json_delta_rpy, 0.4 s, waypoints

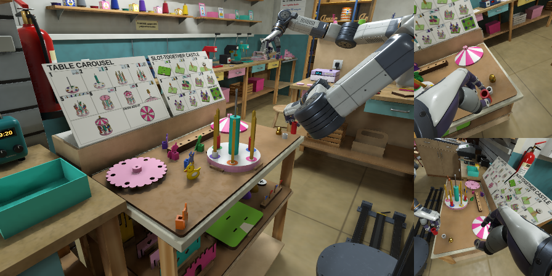R 652 -162 363, -33 20 -92, 51 86 1, 21, tips 15 22 124, 15 72 125, 6 43 74, -10 41 66, -21 39 59. L 449 -13 100, 1 -38 -93, -100 0 -1, 8, tips 15 -30 124, 16 -62 126, 7 -44 69, -10 -40 61, -21 -40 55. Base. Camera 103 1052 471, 57 -72 -39, -78 -62 0

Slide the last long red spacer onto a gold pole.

{"right": {"position": {"x": -0.2, "y": 0.6, "z": 0.2}, "thumb": {"thumb_x": 0.0, "thumb_y": -0.3, "thumb_z": 0.0}, "index": {"index_x": -0.1, "index_y": -0.2, "index_z": -0.2}, "middle": {"middle_x": -0.2, "middle_y": 0.4, "middle_z": -0.3}, "ring": {"ring_x": 0.0, "ring_y": 0.0, "ring_z": -0.3}, "little": {"little_x": -0.5, "little_y": 0.1, "little_z": -0.5}}, "left": {"position": {"x": 16.8, "y": 84.3, "z": 83.9}, "rotation": {"roll": 0.0, "pitch": 0.1, "yaw": -0.1}, "grip": 0.00, "thumb": {"thumb_x": 1.4, "thumb_y": -12.2, "thumb_z": -3.1}, "index": {"index_x": 1.7, "index_y": 11.8, "index_z": -3.4}, "middle": {"middle_x": 0.0, "middle_y": 0.0, "middle_z": -3.5}, "ring": {"ring_x": 0.1, "ring_y": -1.0, "ring_z": -4.2}, "little": {"little_x": 0.0, "little_y": -0.6, "little_z": -2.3}}}
